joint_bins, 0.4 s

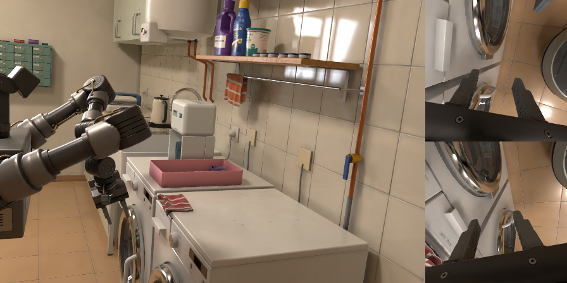R joints 120 13 -103 136 -66 -7 120, 420 -60 836, 33 20 -92, -94 -1 -34, 50. L joints 128 8 -113 135 -55 -6 -58, 419 53 837, 33 -16 -93, -94 0 -34, 51. Torso joints 526. Base. Camera 221 -1429 1375, 35 92 -18, 94 -34 8

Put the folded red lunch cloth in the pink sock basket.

127 124 121 130 117 88 127 128 130 118 119 129 117 90 134 128 128 128 128 128
